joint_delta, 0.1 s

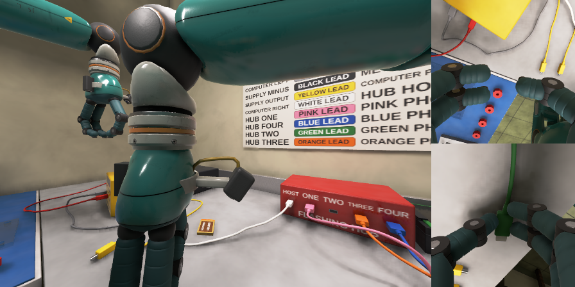R joints 119 6 -79 100 90 -85 -93, 255 175 38, 0 1 -100, -85 -53 0, 9, tips 0 -13 145, 12 12 146, -12 14 147. L joints 97 134 -65 121 -63 92 -58, 296 475 202, 0 0 -100, 30 -95 0, 22, tips 0 20 130, 12 -19 130, -12 -19 130. Torso joints 408. Base. Head 36 0. Camera 172 53 189, 81 59 0, 59 -81 0

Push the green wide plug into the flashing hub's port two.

R514508500504512504518491t500512495i500491497m500489496 L502502504499502503500501t500501500m500499500 T498 B500500500 E500500
